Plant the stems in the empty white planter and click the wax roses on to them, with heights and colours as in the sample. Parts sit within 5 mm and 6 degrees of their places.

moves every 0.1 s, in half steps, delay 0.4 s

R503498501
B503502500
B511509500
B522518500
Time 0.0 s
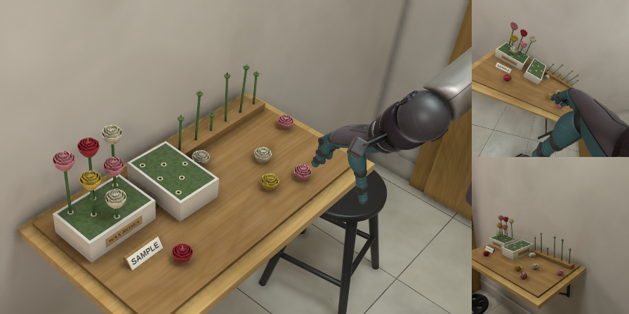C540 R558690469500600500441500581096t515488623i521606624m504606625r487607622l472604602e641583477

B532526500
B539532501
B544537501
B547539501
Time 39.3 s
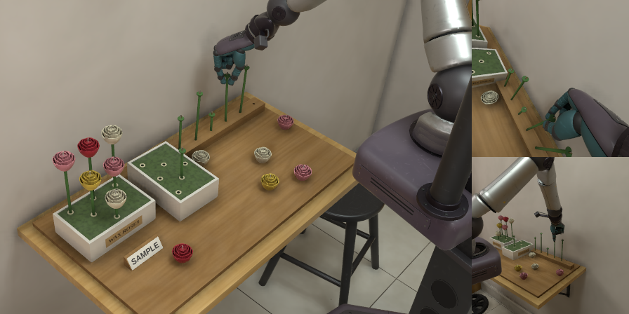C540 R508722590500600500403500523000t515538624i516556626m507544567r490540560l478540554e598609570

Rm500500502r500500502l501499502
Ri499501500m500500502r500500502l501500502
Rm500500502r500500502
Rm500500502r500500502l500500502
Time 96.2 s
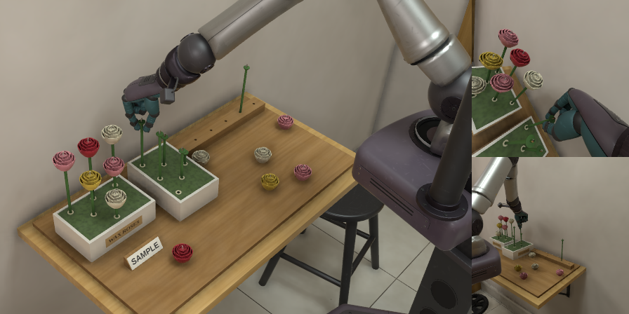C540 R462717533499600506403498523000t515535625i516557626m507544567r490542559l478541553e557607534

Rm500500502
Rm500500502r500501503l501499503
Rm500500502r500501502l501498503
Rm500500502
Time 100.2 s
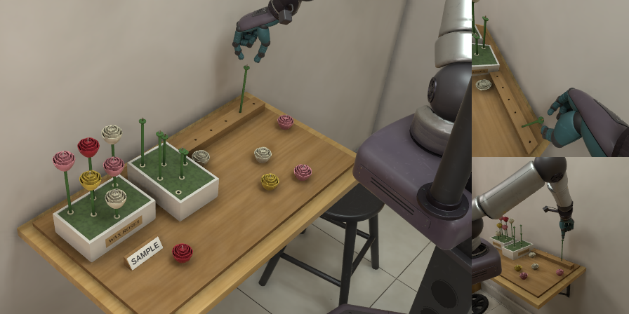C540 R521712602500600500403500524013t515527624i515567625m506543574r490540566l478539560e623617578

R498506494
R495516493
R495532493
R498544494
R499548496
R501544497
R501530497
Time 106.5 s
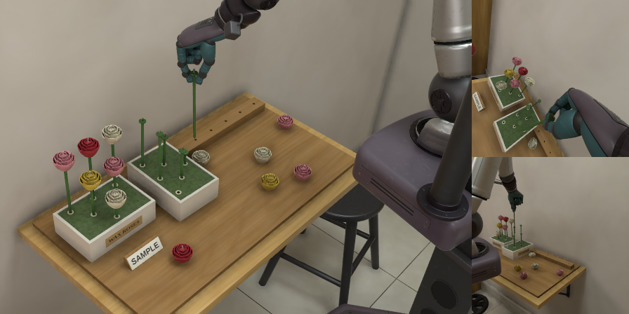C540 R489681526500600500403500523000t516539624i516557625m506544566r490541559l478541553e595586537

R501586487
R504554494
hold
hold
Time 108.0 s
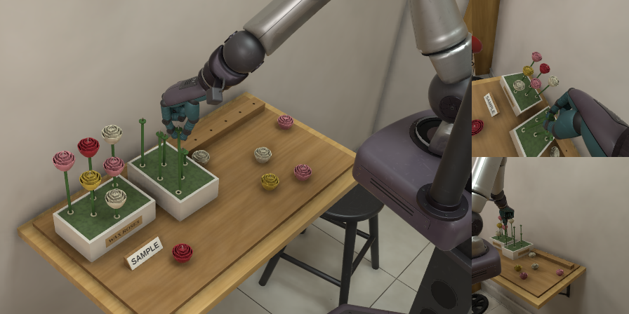C540 R484704513500600500403500523000t516539624i516557625m506544566r490541559l478541553e573592530

R503508501
R504508499
hold
hold
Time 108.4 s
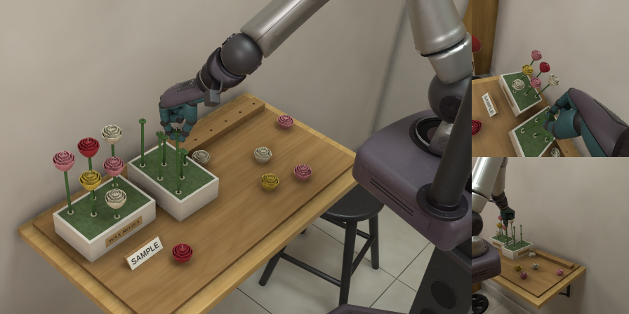C540 R483706514500600500403500523000t516539624i516557625m506544566r490541559l478541553e572593530

hold
hold
R509512496504500505500
R514526492507500508500
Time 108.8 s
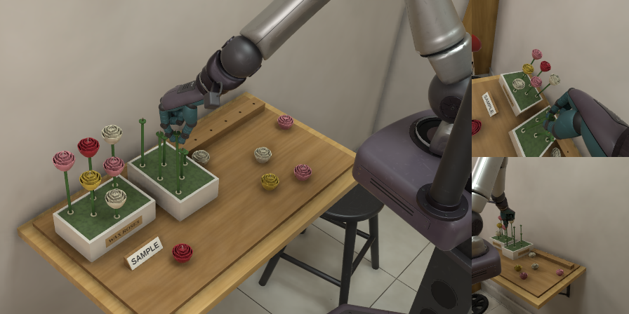C540 R483708514500600500403500523000t516539624i516557625m506544566r490541559l478541553e571594530

R515544490
R512554493504500505500t500504499i500496499
R507544497501500504500t500501500i500499500
Rt500499500i500501500
Rt501497500i500503500
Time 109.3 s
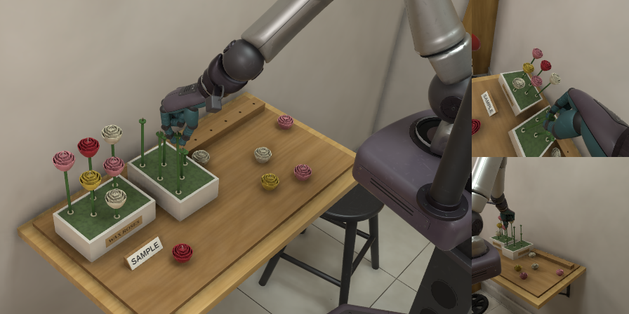C540 R484709514498600501403498523000t516539624i516557625m506544566r490541559l478541553e570594528

Rt500495500i499505500
Rt500487500i499512500m500500502r500499503l500499502
Rt499489500i499508500r500498503l500499504
Rt500493500m500500502r500498503
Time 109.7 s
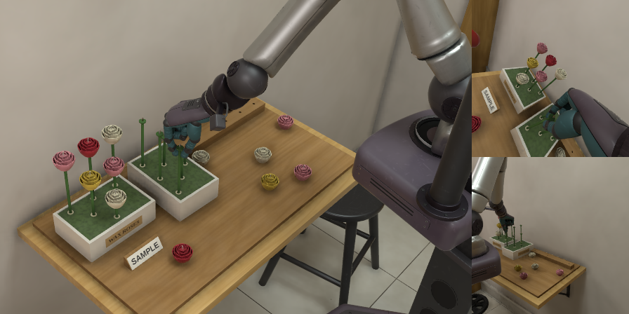C540 R485717513496600503403496523000t515538625i516557626m506544566r490541559l478541553e566597528

Rm500500502r500499503l501499504
Rm500500502l501500502
Rm500500502r500500502l501500502
Rm500500502
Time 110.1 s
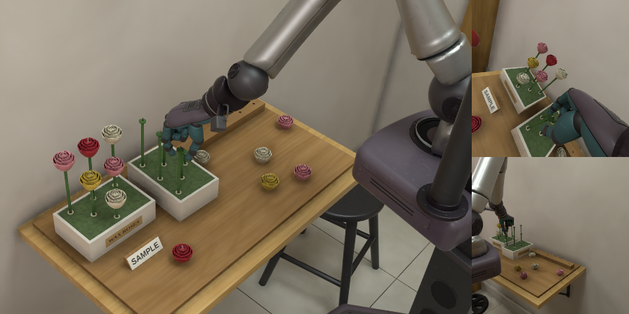C540 R485717513496600503403495523012t515528625i515567626m506544568r490540561l478540555e565597528

Rm500500502r500501501
Rm500500502r500501501
Rm500500502r500501501
Rm500500502
Rm500500502
hold
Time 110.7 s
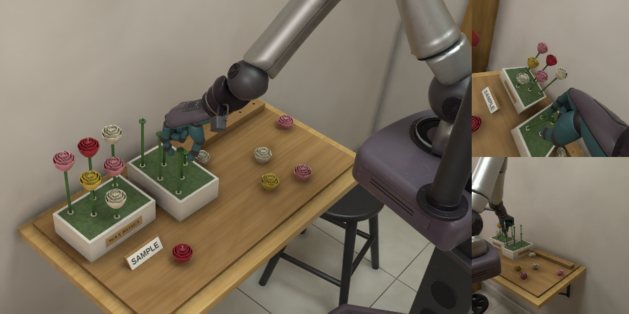C540 R485717513496600503403495523015t515525625i515568626m506543571r490540565l479539560e565597528

hold
R502482499
R502464499
R504448499
R504446499
R504460499
R502476499
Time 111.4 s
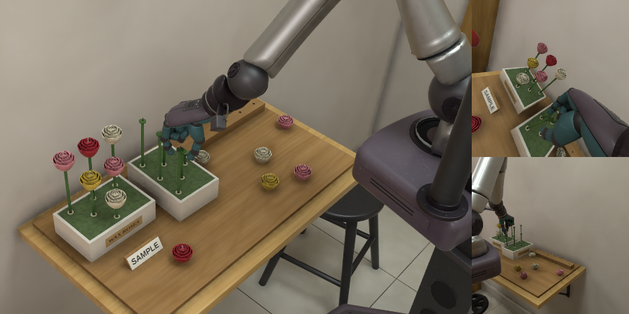C540 R485716513496600503403495523015t515525625i515568626m507543574r490540566l479539560e566597528

hold
hold
hold
hold
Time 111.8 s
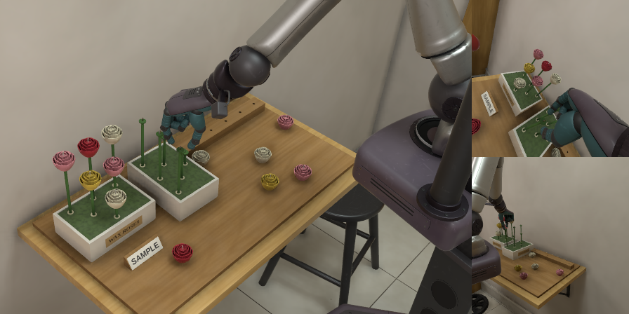C540 R485709513496600503403495523015t515525625i515568626m507543574r490540566l479539560e571592525

hold
Rt500496501i500506501m499500505
Rt500485502i500518502m499505523
Rt500472500i506529500m498527543
Rt500469497i506526498m497548543
Rt500477496i506519496m500551524
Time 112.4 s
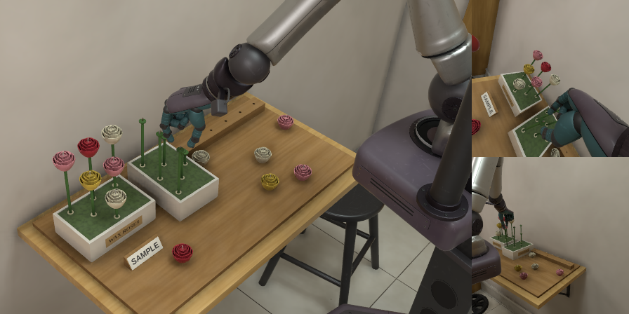C540 R485708513496600503403495523015t515525625i515568626m507543574r490540566l479539560e572592525

Ri504509498m503533506
Rt500496499i503504499m503519500
hold
hold
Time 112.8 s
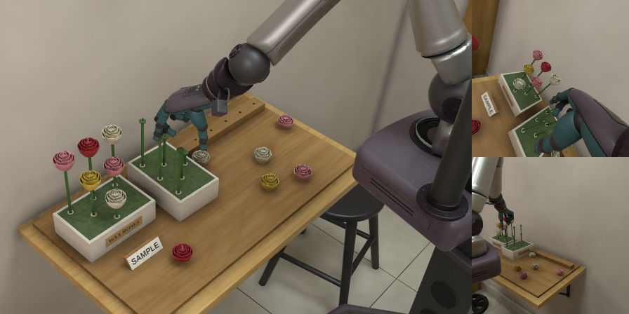C540 R485708513496600503403495523079t515495625i520599626m503579624r490540566l479539560e572592525

hold
hold
hold
hold
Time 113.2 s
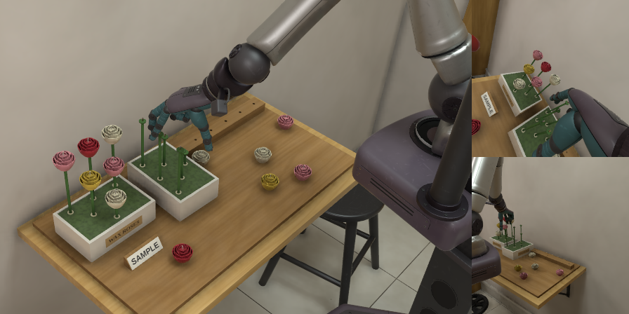C540 R485708513496600503403495523096t515488623i524604625m507606625r490540566l479539560e572592525

hold
R507484506500510500500t500512501i500494500m500493500
R508472514500518500500t500517501i500489500m500488500
R511474528498530501500t500515501i500489500m500488500
R514488542498540501500t500513500i500489500m500488500
R515504550498546501500t500513500i500488500m500488500
R515516550500548500500t500505500i500489500m500488500
R514522548500550500500t500504500i500496500m500494500
